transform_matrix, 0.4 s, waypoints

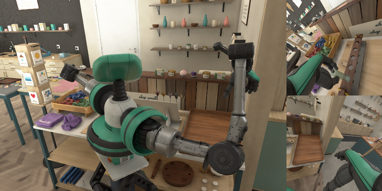R 361 -344 604, -1 26 -97, 100 0 -1, 96, tips 15 -12 123, 21 106 124, 4 106 125, -13 107 122, -28 104 102. L 177 716 243, 6 0 -100, -8 -100 0, 16, tips 14 -30 124, 24 -62 125, 5 -60 124, -10 -43 56, -22 -42 51. Base. Camera -322 -779 924, 47 79 -40, 85 -53 -5
right matrix: -0.003 1.000 -0.008 0.361 0.965 0.005 0.262 -0.344 0.262 -0.007 -0.965 0.604; gripper: 0.096; thumb: 0.015 -0.012 0.123; index: 0.021 0.106 0.124; middle: 0.004 0.106 0.125; ring: -0.013 0.107 0.122; little: -0.028 0.104 0.102
left matrix: 0.995 -0.075 0.063 0.177 -0.075 -0.997 -0.005 0.716 0.063 0.000 -0.998 0.243; gripper: 0.016; thumb: 0.014 -0.030 0.124; index: 0.024 -0.062 0.125; middle: 0.005 -0.060 0.124; ring: -0.010 -0.043 0.056; little: -0.022 -0.042 0.051
base: 0.000 0.000 0.000

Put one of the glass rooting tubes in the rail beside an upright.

right matrix: -0.003 1.000 -0.008 0.361 0.965 0.005 0.261 -0.343 0.261 -0.007 -0.965 0.605
left matrix: 0.997 -0.077 0.013 0.182 -0.077 -0.997 0.030 0.714 0.011 -0.031 -0.999 0.252; gripper: 0.001; thumb: 0.016 -0.044 0.121; index: 0.022 -0.054 0.123; middle: 0.005 -0.054 0.123; ring: -0.010 -0.043 0.055; little: -0.021 -0.041 0.052
